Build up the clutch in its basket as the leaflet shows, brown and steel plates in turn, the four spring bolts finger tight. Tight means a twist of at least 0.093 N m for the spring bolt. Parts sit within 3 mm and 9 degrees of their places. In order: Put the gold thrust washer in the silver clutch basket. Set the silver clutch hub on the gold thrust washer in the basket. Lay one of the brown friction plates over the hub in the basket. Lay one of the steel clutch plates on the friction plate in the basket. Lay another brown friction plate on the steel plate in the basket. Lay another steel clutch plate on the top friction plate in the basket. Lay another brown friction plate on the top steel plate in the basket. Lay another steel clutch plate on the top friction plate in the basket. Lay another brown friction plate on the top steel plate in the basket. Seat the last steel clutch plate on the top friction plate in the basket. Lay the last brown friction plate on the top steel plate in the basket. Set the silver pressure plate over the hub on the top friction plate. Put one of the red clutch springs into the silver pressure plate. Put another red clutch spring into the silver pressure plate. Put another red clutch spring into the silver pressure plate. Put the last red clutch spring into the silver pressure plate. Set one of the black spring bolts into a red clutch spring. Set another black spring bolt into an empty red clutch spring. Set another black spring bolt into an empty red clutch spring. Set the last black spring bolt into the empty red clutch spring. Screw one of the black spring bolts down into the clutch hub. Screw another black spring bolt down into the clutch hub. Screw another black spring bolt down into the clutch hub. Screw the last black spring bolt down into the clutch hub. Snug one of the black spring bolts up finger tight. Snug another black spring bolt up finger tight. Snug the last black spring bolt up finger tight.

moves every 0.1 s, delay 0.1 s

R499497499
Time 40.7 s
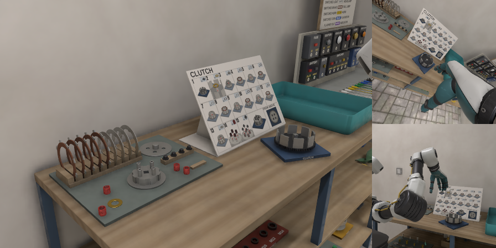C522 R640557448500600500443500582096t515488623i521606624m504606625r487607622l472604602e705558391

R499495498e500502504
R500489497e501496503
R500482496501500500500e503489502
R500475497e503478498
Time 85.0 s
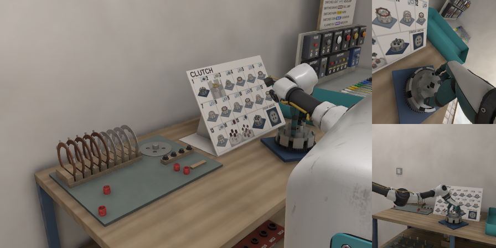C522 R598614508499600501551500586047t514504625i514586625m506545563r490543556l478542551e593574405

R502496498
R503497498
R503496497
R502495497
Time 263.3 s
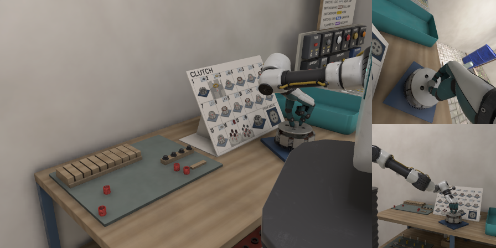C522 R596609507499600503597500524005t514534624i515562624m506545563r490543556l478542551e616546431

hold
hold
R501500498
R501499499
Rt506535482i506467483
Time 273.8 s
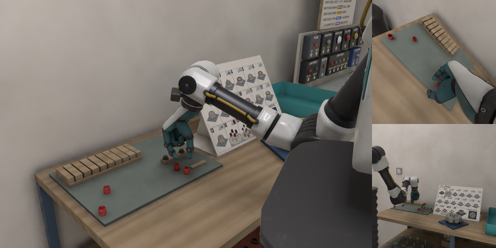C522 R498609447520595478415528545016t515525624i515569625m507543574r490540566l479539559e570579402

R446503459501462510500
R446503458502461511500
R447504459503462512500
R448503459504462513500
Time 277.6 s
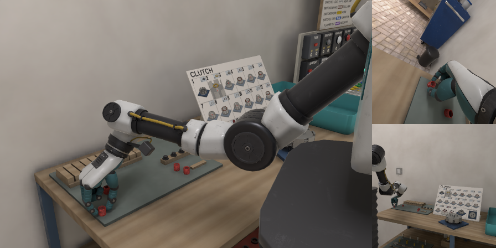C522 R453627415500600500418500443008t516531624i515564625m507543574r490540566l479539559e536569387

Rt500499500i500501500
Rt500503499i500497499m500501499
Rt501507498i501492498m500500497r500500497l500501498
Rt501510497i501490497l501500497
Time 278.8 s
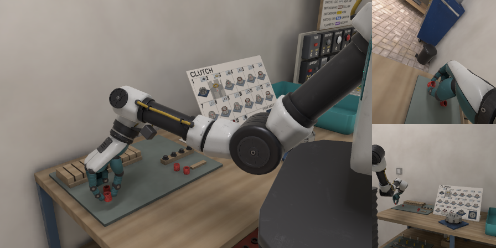C522 R458618419505600498411504455005t515533624i515562625m507544566r490540559l479540553e540572388

R555494539495540487500
R555493538496540488500
R556492539498541489500m500501499r500501499l500501499
R555492538498541489500
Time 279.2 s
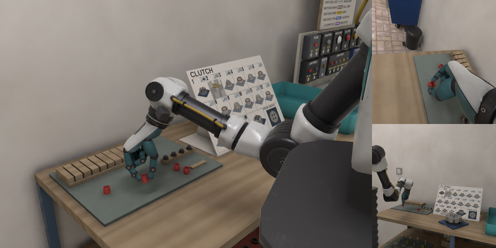C522 R480615434517597485402518506005t515533624i515562625m507544563r490541557l478541552e557578394

R557492539499542489500
R557493538500541490500
R559493538501541491500
R559493537502542491500
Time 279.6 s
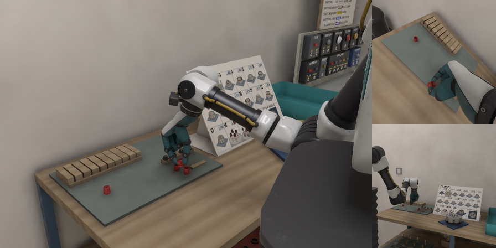C522 R503612450518594472424531557006t515533624i515562625m507545563r490542556l478542551e575579404

R558493536503542491500
R556493534503542491500
R557492534504543491500
R558491534505543491500
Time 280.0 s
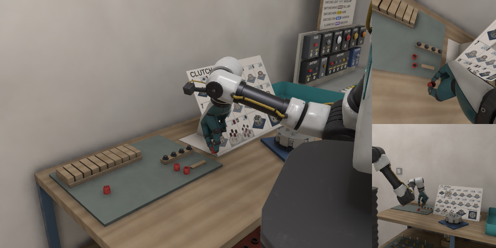C522 R527610464511594466473535590006t515533624i515562625m507545563r490542556l478542551e594573414

R559491534507543491500
R559491533507543491500
R559491532508542492500
R559490532509542492500
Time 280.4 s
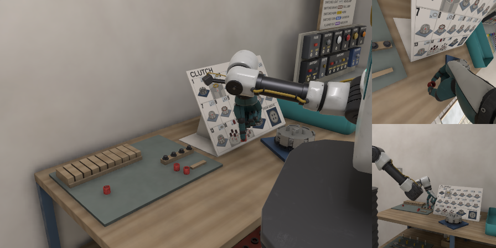C522 R550607478503595470533528590006t515533624i515562625m507545563r490542556l478542551e608561423

R560490532511543493500
R559490530512543494500
R558490528513542494500
R552491524512538495500
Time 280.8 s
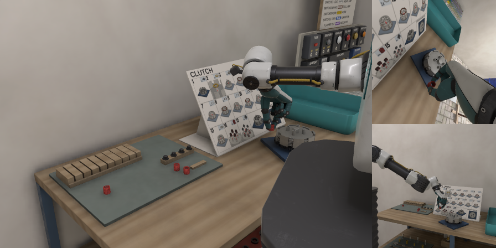C522 R574604492498599484581511558006t515533624i515562625m507545563r490542556l478542551e616546431

R541497517510529496500
R529504511508521497500
R515510504505511499500
R505512500502504499500
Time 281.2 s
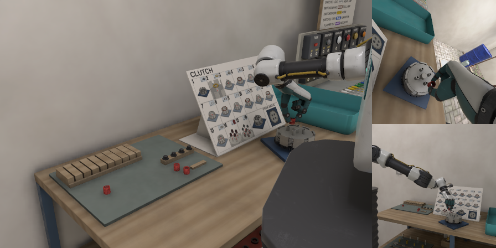C522 R592603501499600499598501520006t515533624i515562625m507545563r490542556l478542551e618542433

R500508498
hold
hold
R500498499
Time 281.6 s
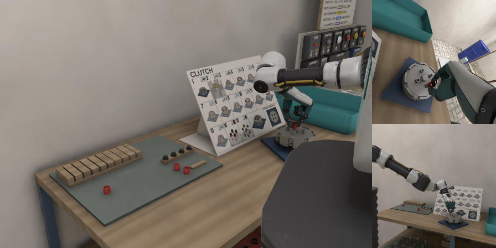C522 R593607501500600500599500516006t515533624i515562625m507545563r490542556l478542551e616546431

hold
hold
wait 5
R499498498
hold
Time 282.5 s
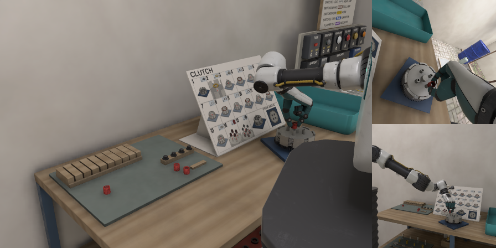C522 R593607502500600500599500516006t515533624i515562625m507545563r490542556l478542551e616546431

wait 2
R500498499501500500500
R500499499503500500500
R500501498503500499500
R501502498503500499500
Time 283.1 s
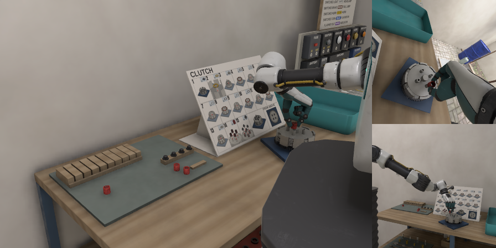C522 R593607502500600501599500516006t515533624i515562625m507545563r490542556l478542551e616546431

R500503498502500499500
R500503499
R500504499
R500504499
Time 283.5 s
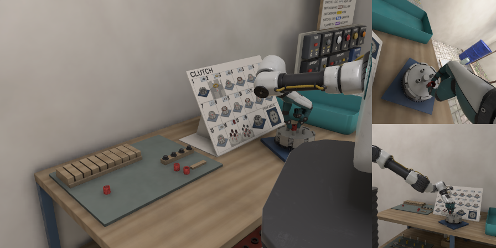C522 R593609502501600505599498516006t515533624i515562625m507545563r490542556l478542551e616549430

R499504498
R499504498
R500504499t500509497i502490497r499501499
R500505499
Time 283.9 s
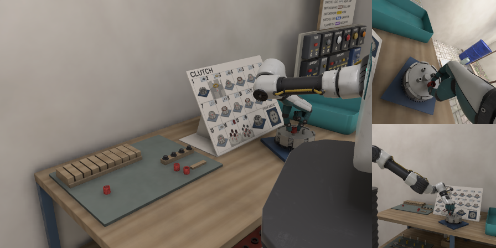C522 R594612501501600505599498516005t515533624i515562625m507545563r490542556l478542551e614551429

R499503499501500500500
hold
hold
R500499498
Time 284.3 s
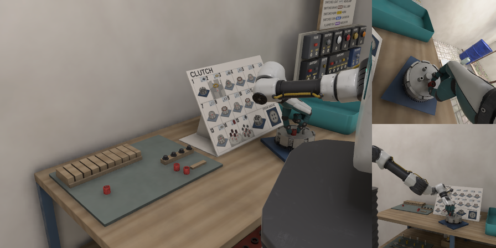C522 R593614502501600505599498516005t514533623i516562625m507545563r490543556l478542551e613553428

hold
hold
Rt501507499i501493498
Rt500502500i500497500
Rt500499500i500501500
Rt500498500i500502500
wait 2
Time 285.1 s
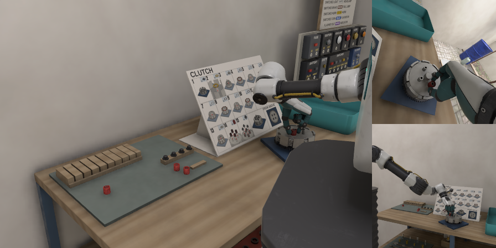C522 R594614501501600505599498516008t514531624i516564625m507545563r490543556l478542551e614552428

hold
Rt500499500m500499502r500499502l500499501
Rt501498500m500499506r500499504l500498504
Ri500501500m500499507r500499503l500499503
Rt500498500i499501500m499500506
Rm499500502r500500502l501498503
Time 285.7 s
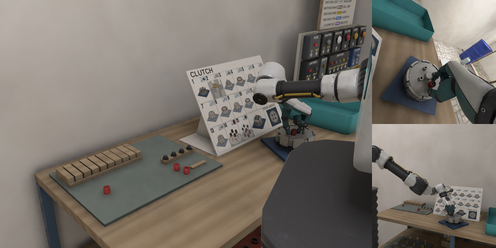C522 R594614501501600505599498516010t515529624i516565625m507543569r490542559l478540554e614553428

R500492499i499501500m500500502
R500481499m500500502r501497504l501499503
R500470500r500498504
R500462500t501499500m500500502r500499503l501500502
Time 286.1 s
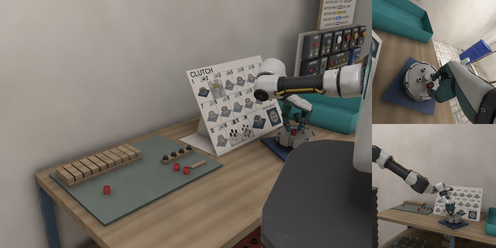C522 R594610502501600506599498516012t514528624i515567625m506543572r490540563l478539557e615550429

R500463499m500500502
R500470498r500501502l500500502
R499481498
R499490498m500501501
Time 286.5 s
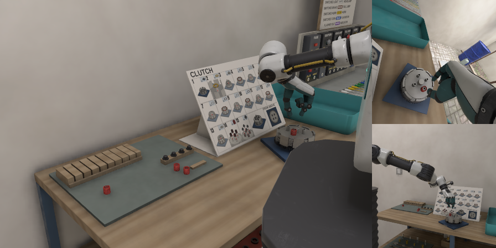C522 R594597502502600506599497516012t515527624i515567625m507543574r490540565l479539559e621531436

hold
hold
hold
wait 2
R501498497
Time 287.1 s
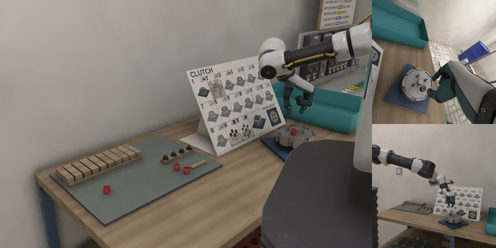C522 R593596502501600505599498516013t515527624i515567625m507544574r490540566l478539560e621526437

hold
hold
hold
B500500495
B499500481
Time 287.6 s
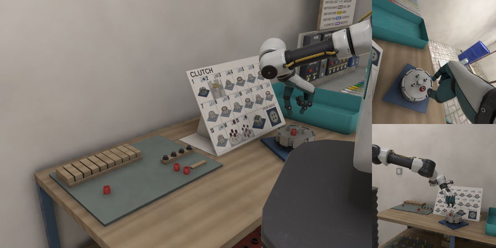C522 R593596501501600505599498516013t515527624i515567625m507544574r490540566l478539560e622524438

B499501462
B499501450
B499501448
B499501457
